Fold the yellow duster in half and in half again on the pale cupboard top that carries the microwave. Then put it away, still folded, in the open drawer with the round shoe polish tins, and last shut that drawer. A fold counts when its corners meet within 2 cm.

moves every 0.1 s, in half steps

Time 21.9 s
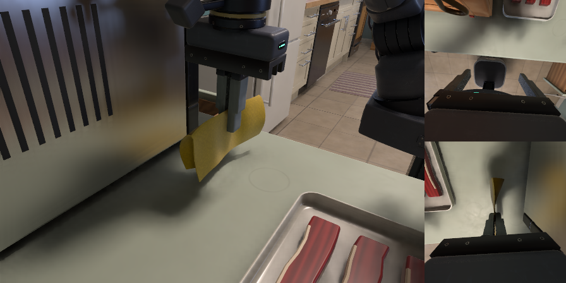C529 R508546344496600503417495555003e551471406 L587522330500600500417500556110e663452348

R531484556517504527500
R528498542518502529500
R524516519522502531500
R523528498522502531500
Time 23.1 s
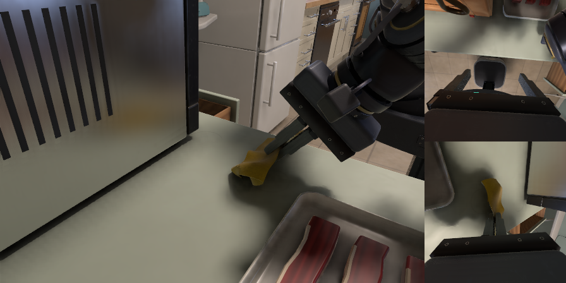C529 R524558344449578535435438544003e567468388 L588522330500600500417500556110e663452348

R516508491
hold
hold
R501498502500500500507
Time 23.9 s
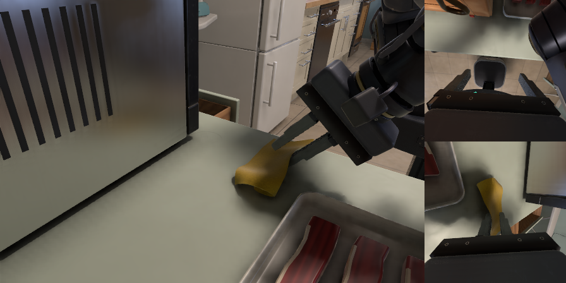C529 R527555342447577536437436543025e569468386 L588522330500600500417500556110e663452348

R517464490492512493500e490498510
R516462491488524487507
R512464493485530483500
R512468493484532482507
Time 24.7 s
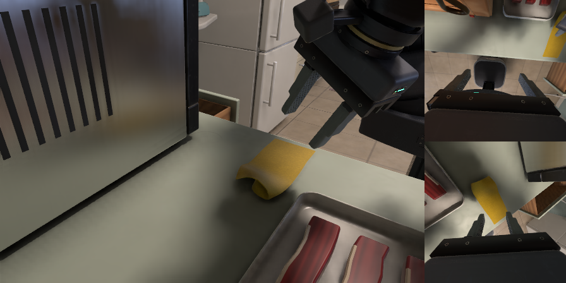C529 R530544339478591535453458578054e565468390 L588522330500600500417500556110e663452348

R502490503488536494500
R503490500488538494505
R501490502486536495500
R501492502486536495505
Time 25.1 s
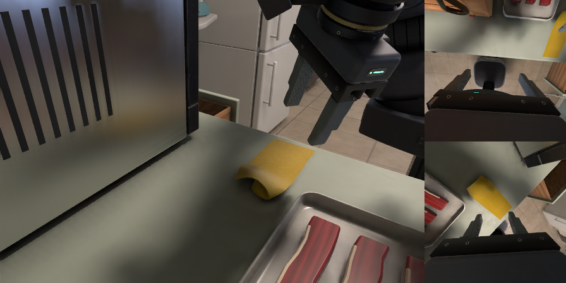C529 R530542339491595531474468591064e563468392 L588522330500600500417500556110e663452348

R501490502486536498500
R501490502486538498505
R501490502487538499500
R501492502486536501505
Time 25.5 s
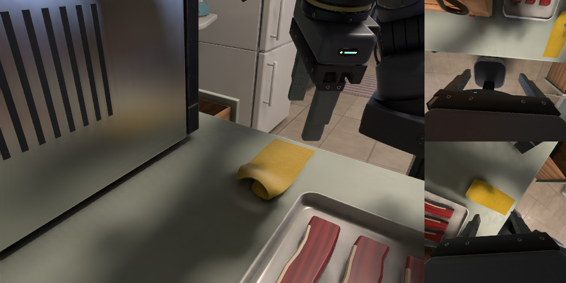C529 R530541339499597524497476597069e562467395 L588522330500600500417500556110e663452348

R503490500486536501500
R503490500486536501505
R501490502487536502500
R501490502486538505506
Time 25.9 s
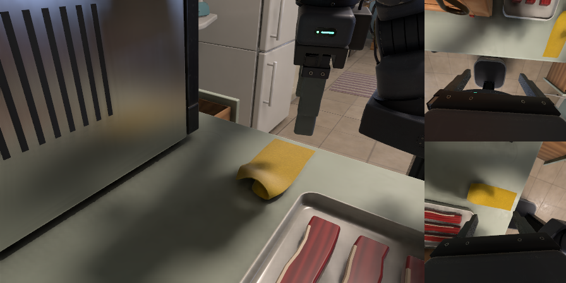C529 R530539339503599512526487596085e563464400 L588522330500600500417500556110e663452348

R503490500486538505500
R503490500486536505505
R501490502488536507500
R502492503489534505500e507488522
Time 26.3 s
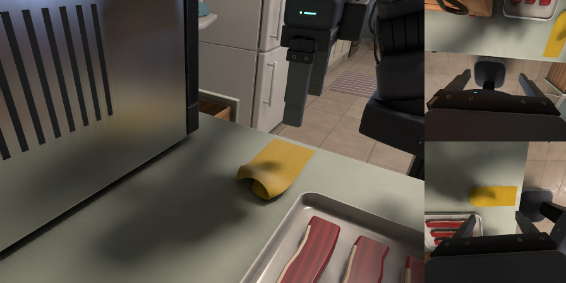C529 R530537339501600502551497586090e565460405 L588522330500600500417500556110e663452348

R503494500492522503500e502494516
hold
hold
hold
R503532498501500502486
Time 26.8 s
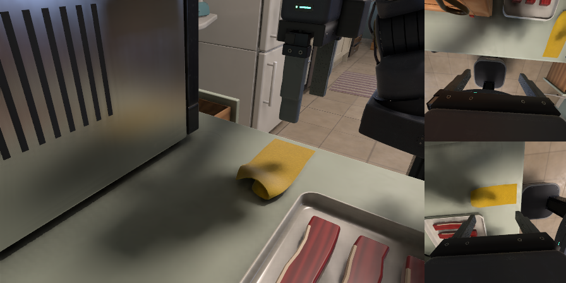C529 R530537339500600500557500582090e565459407 L588522330500600500417500556110e663452348

R504566492
R506580491
R504574492
R503564498
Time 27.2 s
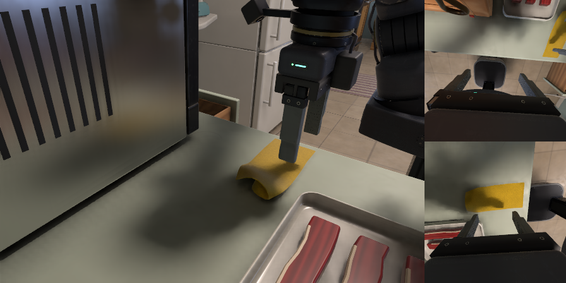C529 R531552338500600501557499582076e563463402 L588522330500600500417500556110e663452348

R503550500
R503536500
R503522500
R503516500
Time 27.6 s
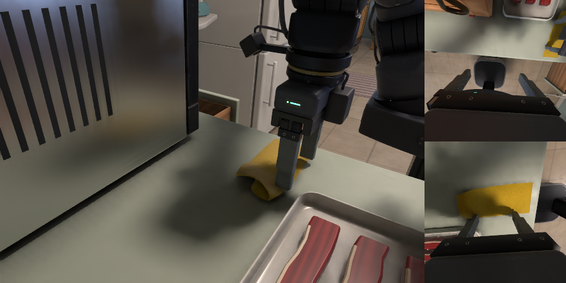C529 R531561337500600501557500582076e561465400 L588522330500600500417500556110e663452348

R501512502
R501506502
hold
hold
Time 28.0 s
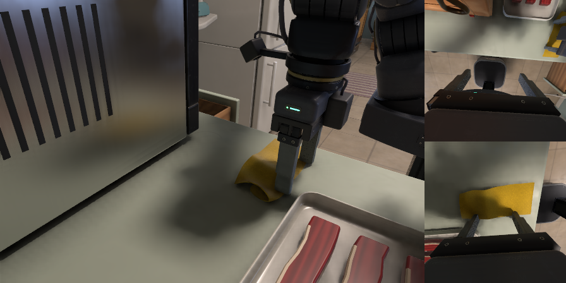C529 R531562337499600500557500582076e561465399 L588522330500600500417500556110e663452348

R501504502500500500493
hold
R501504502502500499492
hold
hold
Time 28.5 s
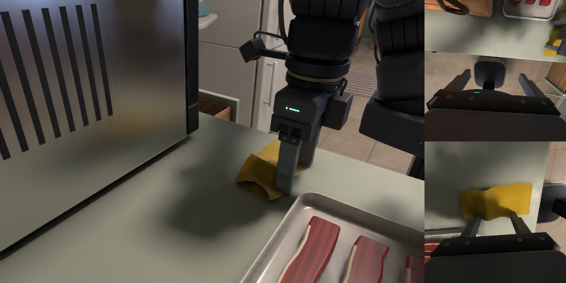C529 R530562337499600500557500582068e561466399 L588522330500600500417500556110e663452348

hold
R504504502499500498494
hold
R504502502502500499497
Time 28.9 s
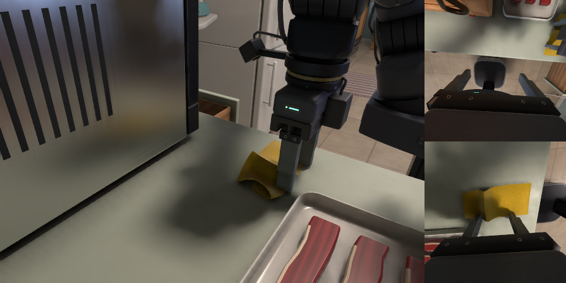C529 R531562337500600500557500582060e561465399 L588522330500600500417500556110e663452348

R504502502502500499490
hold
R502502503500500500509
hold
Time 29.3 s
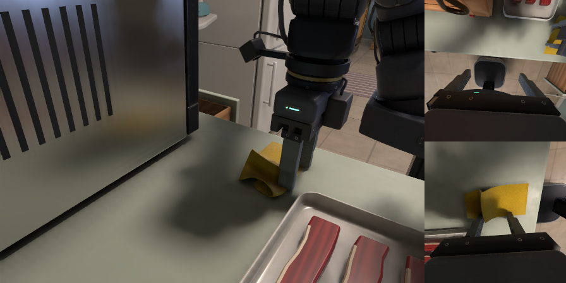C529 R531562337499600500557500582052e561465399 L588522330500600500417500556110e663452348

hold
R502504503502500499495
hold
hold
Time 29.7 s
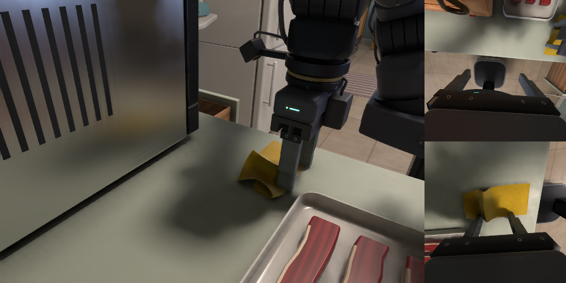C529 R531562337500600500557500582051e561465399 L588522330500600500417500556110e663452348

hold
R504502502500500500493
hold
R504504502
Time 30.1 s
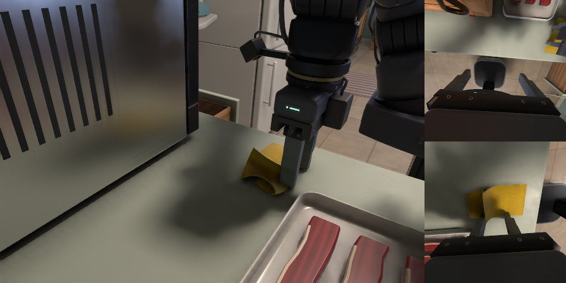C529 R531562337499600500557501582041e561465399 L588522330500600500417500556110e663452348

R504504502500500497493
hold
hold
R502502503500500500492
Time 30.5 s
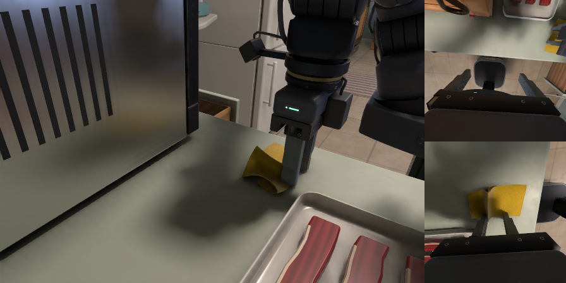C529 R531562337500600500557500582029e561465399 L588522330500600500417500556110e663452348

hold
R504504502
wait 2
R502504503502500499494
hold
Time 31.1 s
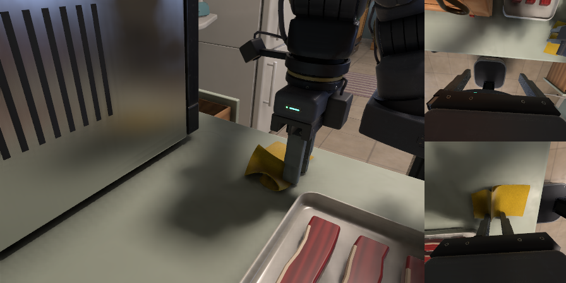C529 R531562337499600500557501582022e561465399 L588522330500600500417500556110e663452348

R502502503
hold
R504502502500500500493
R504504502
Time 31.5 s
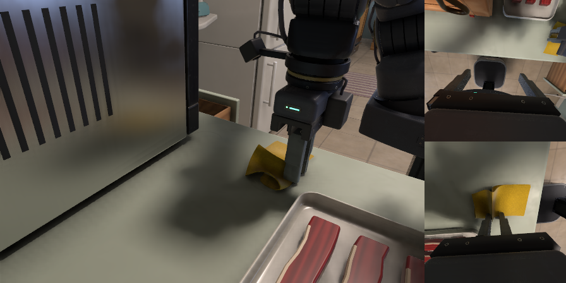C529 R531562337499600500557501582017e561465399 L588522330500600500417500556110e663452348

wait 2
R504504505502500499517
R506502508502500499535
R507502510
R509502509499500498540
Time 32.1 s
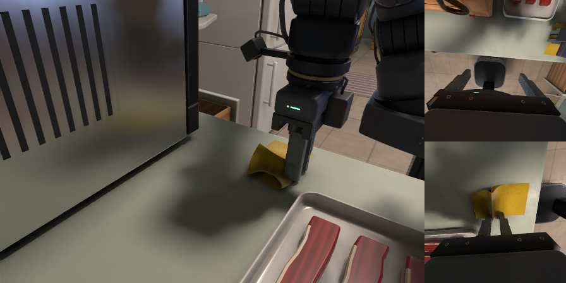C529 R531562338499600500557500582020e561465400 L588522330500600500417500556110e663452348

R509502509499500498540
R508502507500500500540
R504502505500500500540
R505502504502500499528
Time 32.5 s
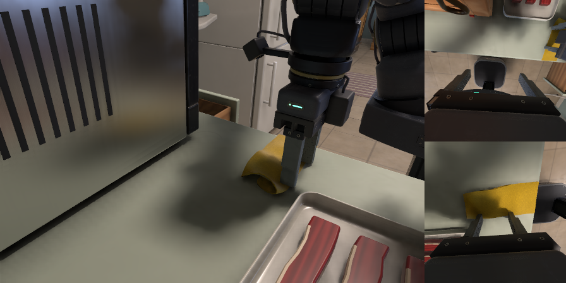C529 R532562339500600500557500582064e562464401 L588522330500600500417500556110e663452348

hold
hold
R501502502
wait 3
R501490502
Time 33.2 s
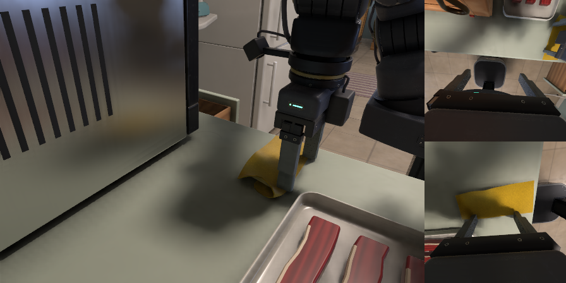C529 R532562339500600500557500582083e562464401 L588522330500600500417500556110e663452348

R501474502500500500497
R493448508
R485428513500500500495
R480422517
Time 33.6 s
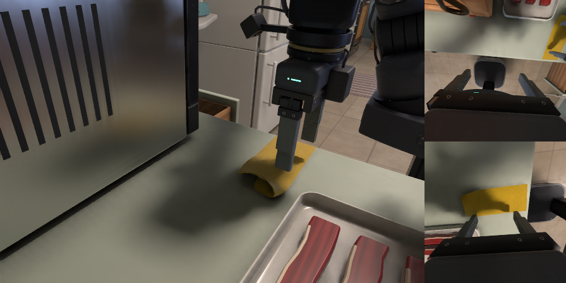C529 R530553341500600500557500582078e563461404 L588522330500600500417500556110e663452348

R482428516
R485438513
R488450511e498496514
R493470508
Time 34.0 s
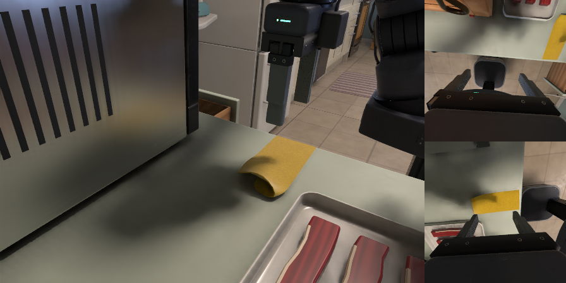C529 R526540343500600500557500582078e565459409 L588522330500600500417500556110e663452348

R498488504500500500497
hold
hold
hold
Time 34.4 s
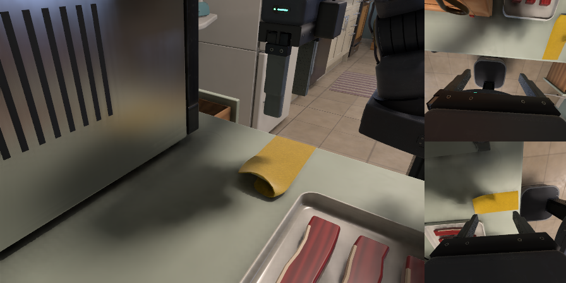C529 R526538344500600500557500582078e564459409 L588522330500600500417500556110e663452348

hold
hold
hold
R517528493500498500500
R528560484
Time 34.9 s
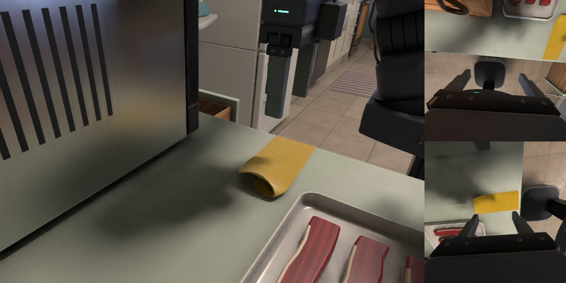C529 R527540343500600500556500583075e564459409 L588522330500600500417500556110e663452348

R530574483500498500500
R523570488
R515562494
R507550500
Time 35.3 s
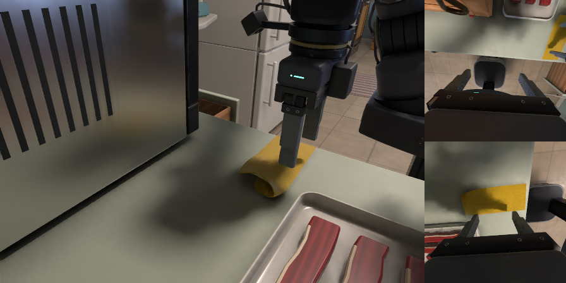C529 R531554341500600500556500583075e563462404 L588522330500600500417500556110e663452348

R502536503
R501522502
R503514500
R503510500
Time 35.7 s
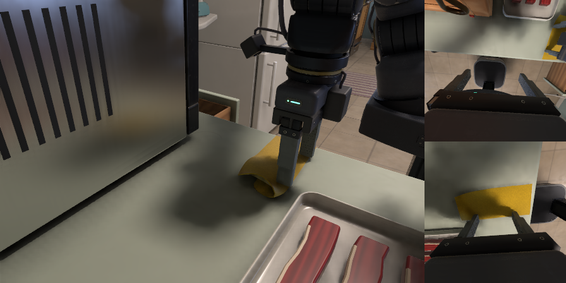C529 R532561341500600500556500583075e561464402 L588522330500600500417500556110e663452348

R508504501
R516502501
R523502501
R526502501
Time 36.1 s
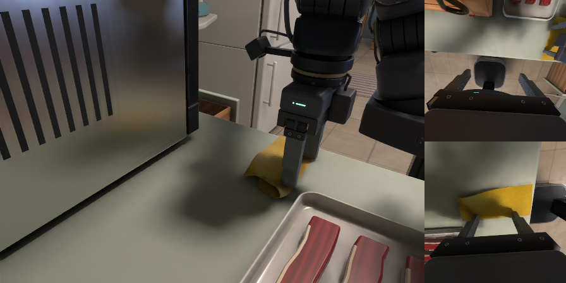C529 R534562340500600500556500583075e562463402 L588522330500600500417500556110e663452348

R528502502
R528502502
R527502500
R521502502
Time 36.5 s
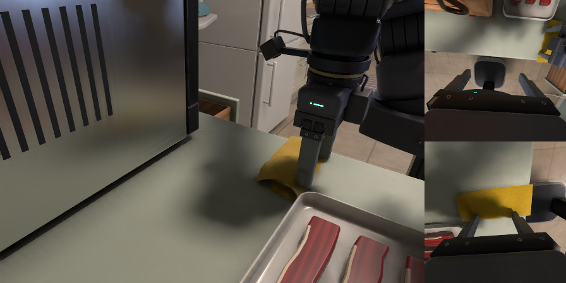C529 R538562341500600500556500583075e564462402 L588522330500600500417500556110e663452348

R514502502
R508504501
hold
hold
R506504501500498500494
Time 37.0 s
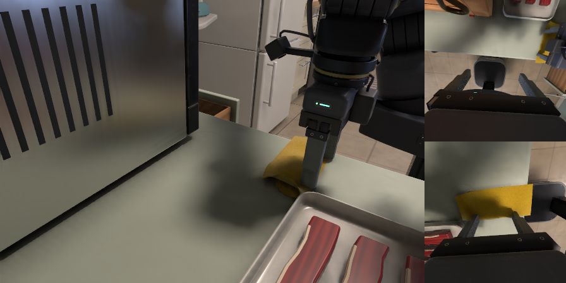C529 R540562341500600500556500583075e564461402 L588522330500600500417500556110e663452348

hold
R504502502500500500493
R503502500502500499504
hold
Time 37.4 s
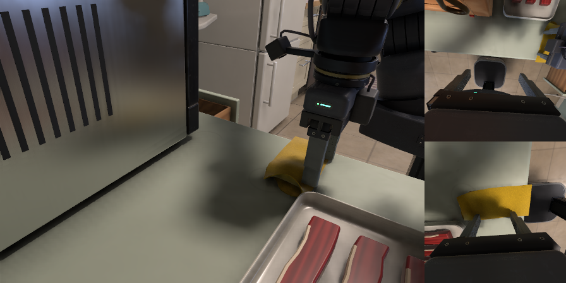C529 R540562341500600500555500583068e565461402 L588522330500600500417500556110e663452347

hold
R504502502499500498494
hold
R503504500500500500493
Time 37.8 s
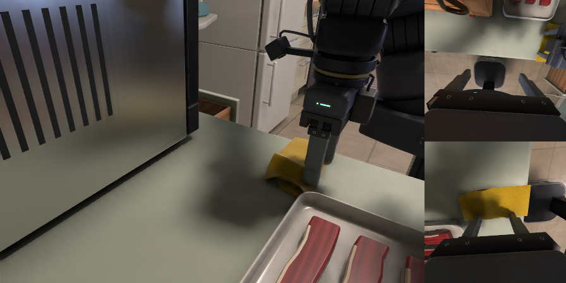C529 R540562341500600500555500583062e564461403 L588522330500600500417500556110e663452348

hold
R503504500500500500492
hold
R504502502500500500492
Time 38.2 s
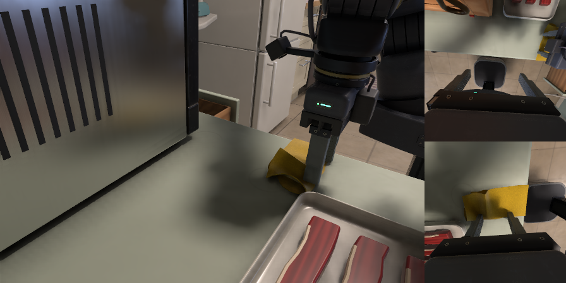C529 R540562341500600500555500583049e565461402 L588522330500600500417500556110e663452348

hold
R503504500
R503504500499500498494
hold
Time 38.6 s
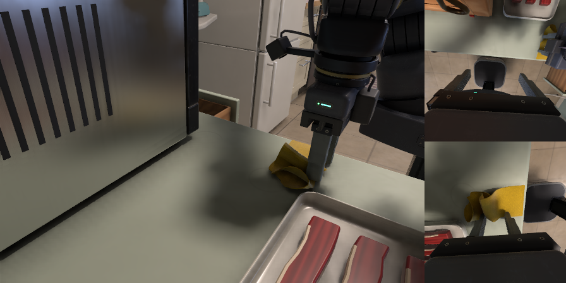C529 R540562341500600500555500583042e565461402 L588522330500600500417500556110e663452347

R503504500500500500497
hold
hold
R503504500500500500494
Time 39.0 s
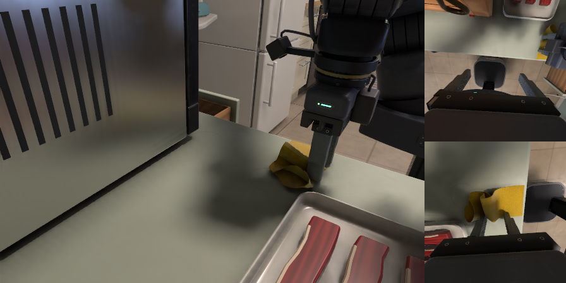C529 R540562341500600501555500583034e565461402 L588522330500600500417500556110e663452347

hold
hold
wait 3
R498504501497500500516
R495502504497500500531
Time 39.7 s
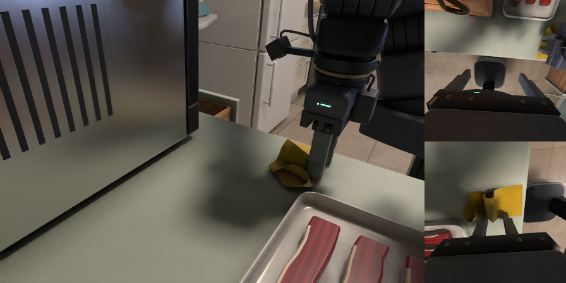C529 R540562341500600500555500583033e565461402 L588522330500600500417500556110e663452347

R494502505
R493502508500500500540
R491502509500500500536
R493502508
